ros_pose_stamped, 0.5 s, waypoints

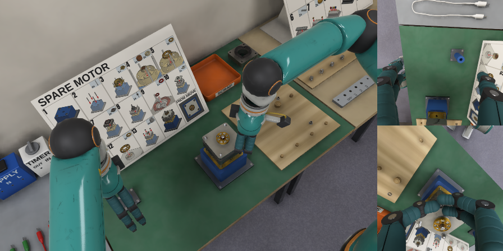R 478 -73 129, 9 5 -99, -47 88 1, 0, tips 0 -9 129, 12 4 129, -12 10 132. L 596 225 172, 0 0 -100, 97 -25 0, 126, tips 0 76 146, 12 -74 147, -12 -74 147. Base. Camera 277 262 778, 44 -36 -82, -75 -65 -11
right_pose: {position: {x: 0.4784, y: -0.0726, z: 0.1285}, orientation: {x: -0.240, y: 0.969, z: 0.016, w: 0.048}}
right_gripper: {position: 0.0000}
right_thumb: {thumb_x: 0.0000, thumb_y: -0.0090, thumb_z: 0.1292}
right_index: {index_x: 0.0115, index_y: 0.0036, index_z: 0.1286}
right_middle: {middle_x: -0.0115, middle_y: 0.0100, middle_z: 0.1315}
left_pose: {position: {x: 0.5961, y: 0.2247, z: 0.1724}, orientation: {x: -0.791, y: -0.611, z: 0.002, w: 0.002}}
left_gripper: {position: 0.1261}
left_thumb: {thumb_x: 0.0000, thumb_y: 0.0757, thumb_z: 0.1458}
left_index: {index_x: 0.0115, index_y: -0.0741, index_z: 0.1466}
left_middle: {middle_x: -0.0115, middle_y: -0.0739, middle_z: 0.1466}
base: {forward: 0.0000, left: 0.0000, turn_left: 0.000}

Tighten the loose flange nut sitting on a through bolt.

right_pose: {position: {x: 0.4782, y: -0.0696, z: 0.1285}, orientation: {x: 0.020, y: 0.998, z: 0.029, w: 0.043}}
right_thumb: {thumb_x: 0.0000, thumb_y: -0.0088, thumb_z: 0.1291}
right_index: {index_x: 0.0115, index_y: 0.0041, index_z: 0.1284}
right_middle: {middle_x: -0.0115, middle_y: 0.0096, middle_z: 0.1312}
left_pose: {position: {x: 0.5959, y: 0.2249, z: 0.1716}, orientation: {x: -0.791, y: -0.612, z: 0.002, w: 0.002}}
left_gripper: {position: 0.1258}
left_thumb: {thumb_x: 0.0000, thumb_y: 0.0756, thumb_z: 0.1459}
left_index: {index_x: 0.0115, index_y: -0.0740, index_z: 0.1467}
left_middle: {middle_x: -0.0115, middle_y: -0.0738, middle_z: 0.1467}
